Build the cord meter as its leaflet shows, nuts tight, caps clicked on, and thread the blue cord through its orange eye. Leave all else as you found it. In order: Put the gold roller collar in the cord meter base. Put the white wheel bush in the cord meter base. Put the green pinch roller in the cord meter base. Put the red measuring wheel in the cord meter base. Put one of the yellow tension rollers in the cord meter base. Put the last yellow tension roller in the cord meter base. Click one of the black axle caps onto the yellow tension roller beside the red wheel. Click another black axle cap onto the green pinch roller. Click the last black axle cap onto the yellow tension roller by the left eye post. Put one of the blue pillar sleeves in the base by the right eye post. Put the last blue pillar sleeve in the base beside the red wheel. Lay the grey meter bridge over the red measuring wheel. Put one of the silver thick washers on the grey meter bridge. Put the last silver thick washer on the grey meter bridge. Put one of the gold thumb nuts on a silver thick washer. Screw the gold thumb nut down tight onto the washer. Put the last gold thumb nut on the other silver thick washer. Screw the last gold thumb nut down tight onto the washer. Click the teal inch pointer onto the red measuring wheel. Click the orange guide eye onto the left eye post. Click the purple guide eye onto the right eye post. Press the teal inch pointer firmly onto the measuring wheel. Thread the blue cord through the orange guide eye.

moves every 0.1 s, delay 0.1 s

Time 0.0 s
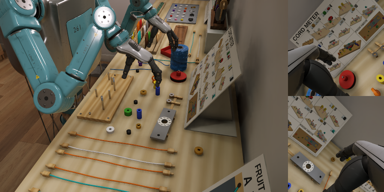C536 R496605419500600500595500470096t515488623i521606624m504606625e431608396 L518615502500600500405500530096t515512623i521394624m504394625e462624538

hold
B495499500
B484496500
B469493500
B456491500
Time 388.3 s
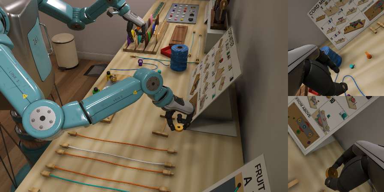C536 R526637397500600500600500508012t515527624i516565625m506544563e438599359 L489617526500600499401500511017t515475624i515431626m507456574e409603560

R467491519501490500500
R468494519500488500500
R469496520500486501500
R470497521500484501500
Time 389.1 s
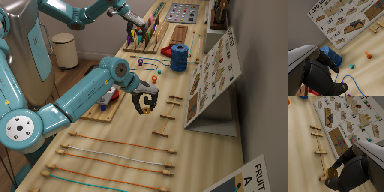C536 R499633413500600500590500544012t515527624i516565625m506544563e429599350 L489617526500600500401500511017t515475624i515431626m507456574e409603560

R471498520501485500500
R471497520500485501500
R471497520500484501500
R471497520500484500500
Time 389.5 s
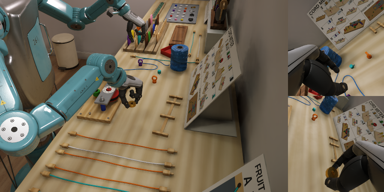C536 R486632422500600500578500563012t515527624i516565625m506544563e427598348 L489617526500600500401500511017t515475624i515431626m507456574e410603560

R471497520500484500500
R471497520500485501500
R470498521500486501500
R468499521500486500500
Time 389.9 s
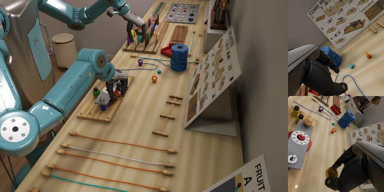C536 R475631429501600500563500578012t515527624i516565625m506544563e427599349 L489617526500600500401500511017t515475624i515431626m507456574e410603560

R468500521501487500500
R471501519501490501500
R476502515500492501500
R486506509
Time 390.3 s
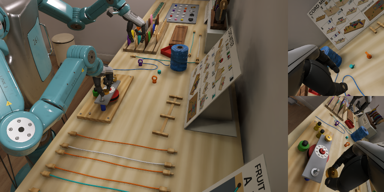C536 R462630438501600500547500588012t515527624i516565625m506544563e427602351 L489617526500600500401500511017t515475624i515431626m507456574e410603560

R494508504500498500500
R499506501t502512497i501487496m500501499
hold
hold
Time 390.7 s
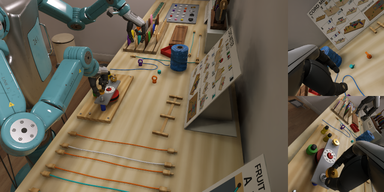C536 R456633441500600500541500591012t515527624i516565625m506544563e426603353 L489617526500600500401500511017t515475624i515431626m507456574e410603560

hold
R500501500
R500503500
R501504500
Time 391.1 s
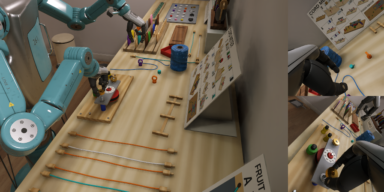C536 R456633441500600500541500591013t516527624i515564625m506545562e426604353 L489617526500600500401500511017t515475624i515431626m507456574e410603560

R501504501
R500504501
hold
R500501500
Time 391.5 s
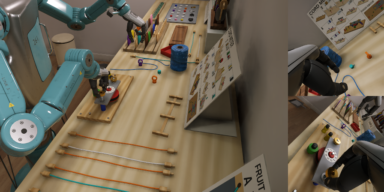C536 R456635441500600500541500591013t516527624i515564625m506545562e425604353 L489617526500600500401500511017t515475624i515431626m507456574e410603560

hold
R500501500
R500501500t499512497
R500501500
R500501500
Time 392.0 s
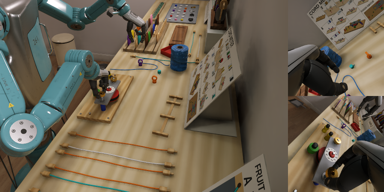C536 R456636441500600500541500591013t516527624i515564625m506545562e425604353 L489617526500600500401500511017t515475624i515431626m507456574e410603560

R500501500
R500501500
R500501500
R500501500
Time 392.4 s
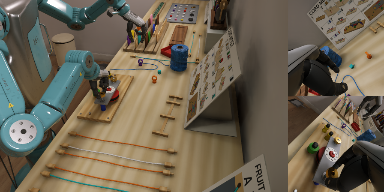C536 R457636441500600500541500591013t515527624i515564625m506545562e425604353 L489617526500600500401500511017t515475624i515431626m507456574e410603560

R500501500
R500501500
R500501500
R500501500
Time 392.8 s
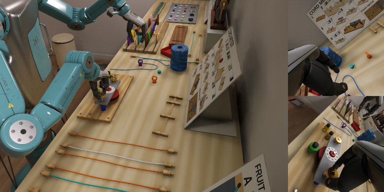C536 R457637441500600500541500591013t515527624i515564625m506545562e425604353 L489617526500600500401500511017t515475624i515431626m507456574e410603560

R500501500
R500501500
R500501500
R500501500
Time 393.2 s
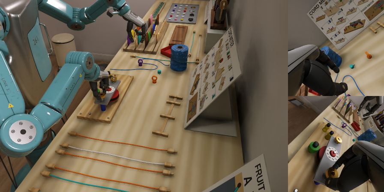C536 R457637441500600500541500591013t515527624i515564625m506545562e424605353 L489617526500600500401500511017t515475624i515431626m507456574e410603560

R500501500
R500501500
R500501500
R500501500
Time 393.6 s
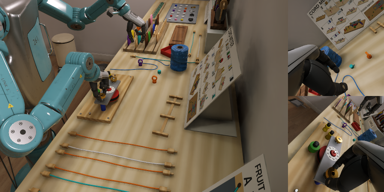C536 R457638441500600500541500591013t515527624i515564625m506545562e424605353 L489617526500600500401500511017t515475624i515431626m507456574e410603560

R500501500
R500501500
R500501499
R500501499
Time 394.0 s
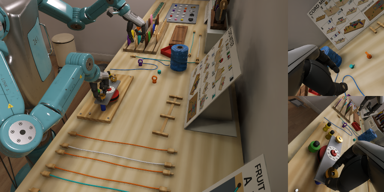C536 R456638441500600500541500591013t515527624i515564625m506545562e424605353 L489617526500600500401500511017t515475624i515431626m507456574e410603560

R500501500
hold
R500501500
R500502500
hold
R500500500
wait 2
